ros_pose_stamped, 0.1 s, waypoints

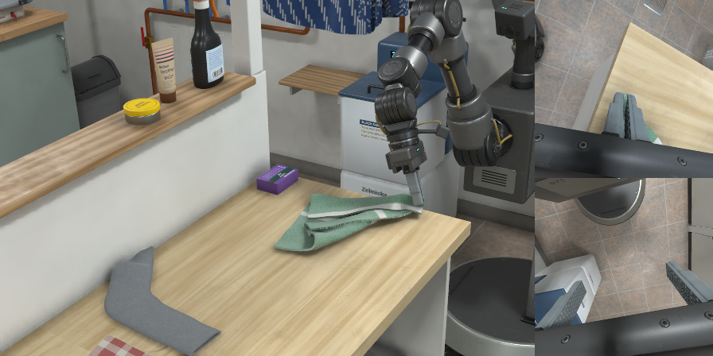R 313 51 207, 0 0 -100, 0 100 0, 110. L 43 673 37, -37 15 -92, -15 96 22, 5. Camera -604 2133 879, 52 -73 -44, -82 -57 -4
right_pose: {position: {x: 0.3125, y: 0.0511, z: 0.2068}, orientation: {x: 0.001, y: -1.000, z: 0.000, w: 0.000}}
right_gripper: {position: 0.1100}
left_pose: {position: {x: 0.0428, y: 0.6729, z: 0.0368}, orientation: {x: 0.096, y: -0.974, z: -0.095, w: 0.179}}
left_gripper: {position: 0.0046}

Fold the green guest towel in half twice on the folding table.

right_pose: {position: {x: 0.3124, y: 0.0507, z: 0.2069}, orientation: {x: 0.000, y: -1.000, z: 0.000, w: 0.000}}
left_pose: {position: {x: 0.0430, y: 0.6729, z: 0.0371}, orientation: {x: 0.097, y: -0.974, z: -0.095, w: 0.179}}
left_gripper: {position: 0.0346}
